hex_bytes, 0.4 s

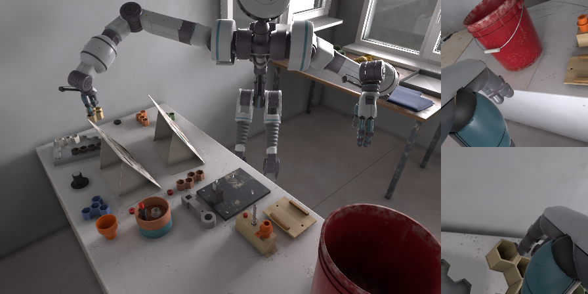R -716 810 1481, 0 100 0, -10 0 99, 42, tips 21 16 153, 22 101 155, 9 55 78. L 559 711 1063, 0 100 0, 16 0 99, 119, tips 21 14 152, 30 -130 154, 6 -130 154. Base. Camera 1028, -1 59 81, 100 2 0

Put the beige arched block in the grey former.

8E87289577EB7FBB97C68800800800800800800800800800800800800800800800000800800800800800800800800800800800800
